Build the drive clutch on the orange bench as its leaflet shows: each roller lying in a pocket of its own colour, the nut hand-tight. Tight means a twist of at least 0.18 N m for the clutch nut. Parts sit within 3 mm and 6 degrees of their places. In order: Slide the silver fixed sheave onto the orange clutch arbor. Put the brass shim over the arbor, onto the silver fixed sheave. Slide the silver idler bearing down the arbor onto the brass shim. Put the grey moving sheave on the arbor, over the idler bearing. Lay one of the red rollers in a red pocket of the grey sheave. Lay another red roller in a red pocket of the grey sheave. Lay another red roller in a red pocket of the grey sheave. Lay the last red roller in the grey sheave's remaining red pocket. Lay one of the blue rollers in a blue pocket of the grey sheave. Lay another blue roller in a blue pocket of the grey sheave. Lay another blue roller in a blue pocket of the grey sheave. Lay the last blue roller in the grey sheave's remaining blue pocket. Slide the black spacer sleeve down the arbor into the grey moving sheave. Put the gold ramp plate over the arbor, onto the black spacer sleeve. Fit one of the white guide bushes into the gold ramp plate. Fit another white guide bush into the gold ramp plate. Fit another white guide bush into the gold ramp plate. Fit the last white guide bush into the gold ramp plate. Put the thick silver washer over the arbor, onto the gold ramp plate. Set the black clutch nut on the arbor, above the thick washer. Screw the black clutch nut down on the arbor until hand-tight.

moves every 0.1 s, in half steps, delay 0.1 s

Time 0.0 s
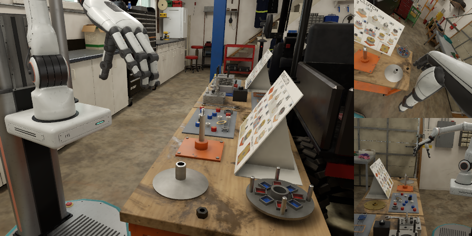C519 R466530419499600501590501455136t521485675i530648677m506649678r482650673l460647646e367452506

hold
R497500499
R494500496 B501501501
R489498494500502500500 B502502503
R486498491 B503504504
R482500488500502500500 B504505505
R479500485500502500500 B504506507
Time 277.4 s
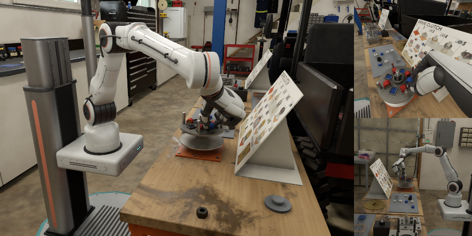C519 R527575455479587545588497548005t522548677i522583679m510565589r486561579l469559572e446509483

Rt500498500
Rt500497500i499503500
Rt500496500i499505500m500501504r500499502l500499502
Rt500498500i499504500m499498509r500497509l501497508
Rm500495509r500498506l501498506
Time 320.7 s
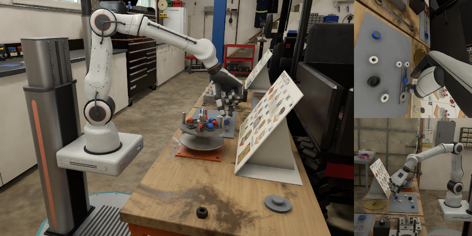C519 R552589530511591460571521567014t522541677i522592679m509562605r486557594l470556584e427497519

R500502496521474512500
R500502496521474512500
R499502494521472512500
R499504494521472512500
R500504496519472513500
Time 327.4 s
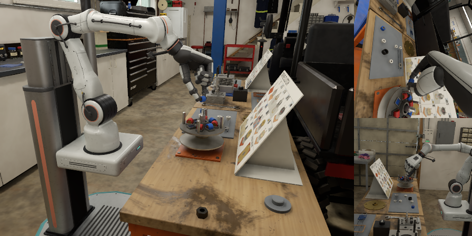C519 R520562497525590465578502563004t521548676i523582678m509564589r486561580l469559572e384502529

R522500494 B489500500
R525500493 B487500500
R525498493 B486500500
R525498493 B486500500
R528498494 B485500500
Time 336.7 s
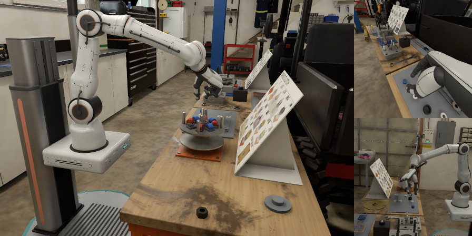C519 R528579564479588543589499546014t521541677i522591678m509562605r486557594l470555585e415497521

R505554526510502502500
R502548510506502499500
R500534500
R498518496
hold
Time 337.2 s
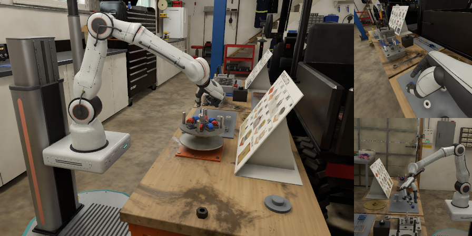C519 R530592572475583550589500545014t521541677i522591678m509562605r486557594l470555585e423500522

hold
hold
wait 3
R497498497
hold
hold
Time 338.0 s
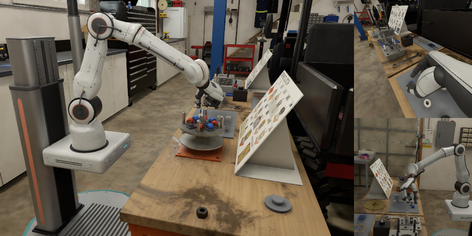C519 R529592572476583550589499545014t521541677i522591678m509562605r486557594l470555585e423500522

hold
R497502499
R497506499500502500500
R497510499
R497514499
R497516499
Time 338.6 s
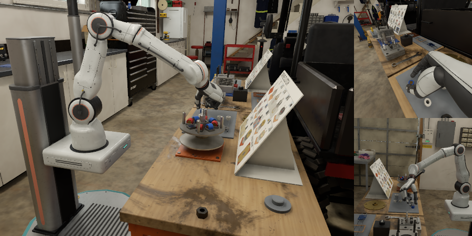C519 R529594572476583551590499544014t521541677i522591678m509562605r486557594l470555585e423500522

R497516499
R497510499
R497506499
hold
R499500498
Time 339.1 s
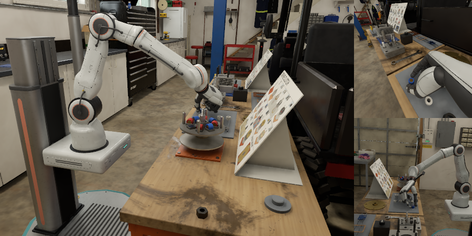C519 R529597572476583551590499544014t521541677i522591678m509562605r486557594l470555585e425500522

hold
hold
R497498499t500503500i500497500
Rt500506500i500494500
hold
Rt500505500i500494500
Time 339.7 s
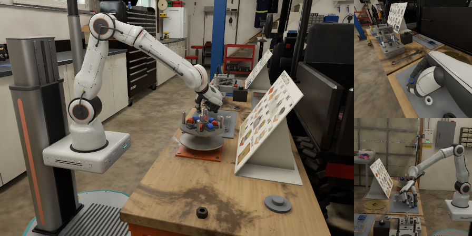C519 R529598572476583551590499544008t521545677i522587679m509562605r486557594l470555585e425500522

Rt501502499i501496499
Rt501507498i501492497m500500497r500500497l501501497
Rt501512496i502488495m500499495r500500496l501501496
Rt501513496m500500495r500500496
Ri502489497m500500495r500500496l501501496
Rt501513497m500500496r500500496
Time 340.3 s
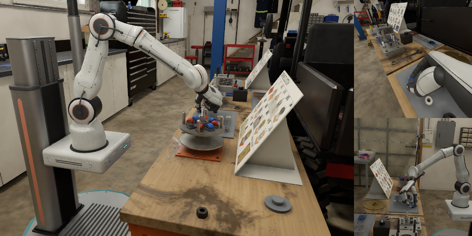C519 R529598572476583551590499544006t521546676i522585678m509562601r486557590l470556581e425500522

Rm500500496r500500496l501501497
Rt501512497i502488496m500500496r500501496l500501497
Rm500500496r500501496l500500497
Rm500500496r500501496l500500497
Rm500500496r499501496l500501497
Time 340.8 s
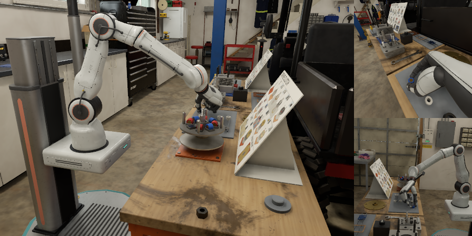C519 R529598572476583551590499544006t521546676i523585678m509562595r486558584l470558576e425500522

R499494498
R499478498m500501497r499502498l500501498
R499462498
R503458492490504498500
R506466484479506498500
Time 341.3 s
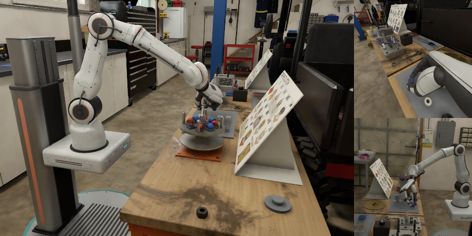C519 R529594571476583551590499544006t521546676i523585678m509563589r486560580l469559572e423500522

R510480480472508497500
R514490478468510497500
R516494477465510496500
R516494477465510496500
R516494477465510496500
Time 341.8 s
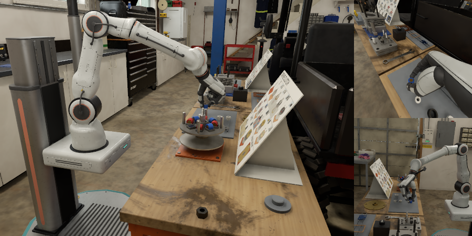C519 R533590565481594530593507535006t521546676i523585678m509563589r486560580l469559572e417498523

R516496477463510495500
R516498477463510495500
R516498477465510496500
R517498475463510497500
R518498476463510495500
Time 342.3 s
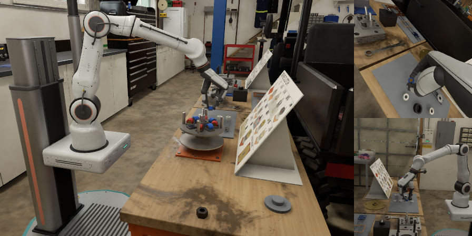C519 R538590558486599501597514522006t521546676i523585678m509563589r486560580l469559572e418498526

R516500477463510495500
R516502477463510497500
R516502477463510497500
R518502476463510497500
R518502476463510497500
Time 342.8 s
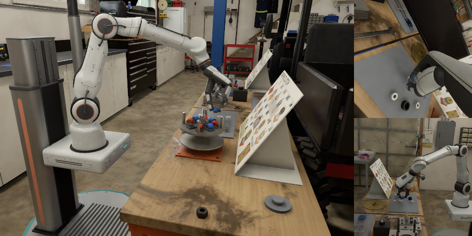C519 R543590550487595471599516507006t521546676i523585678m509563589r486560580l469559572e424500530

R516504477463510497500
R515504475463510497500
R517504475463510497500
R517504475463510497500
R517506475463512497500
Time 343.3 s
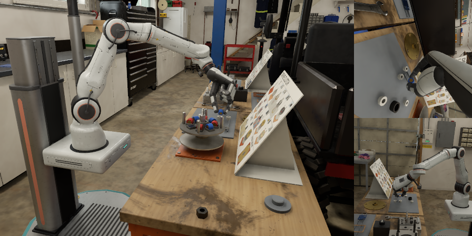C519 R548590542485581444599512492006t521546676i523585678m509563589r486560580l469559572e433505537

R517506475463512497500
R517506475463510497500
R514512478469508499500t502512497m500501500r500501499l500501500
R508520483476506500500
R504528489485504500500
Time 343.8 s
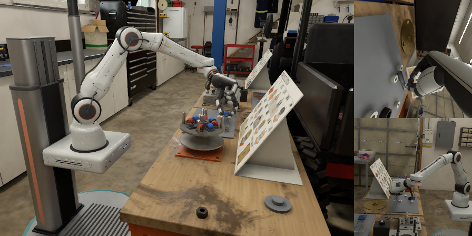C519 R553591535481561423598505479006t521546676i523585678m509563589r486560580l469559572e445513545

R500528496
R497516499
hold
hold
hold
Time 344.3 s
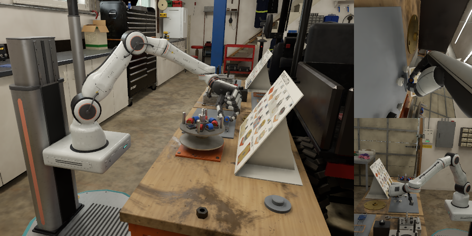C519 R554596533479556420597503477007t522546677i523585678m509564589r486561579l469560572e449516547

R499502498
R499504498
R498506496
R497506497
R497508497500498500500
R497508499
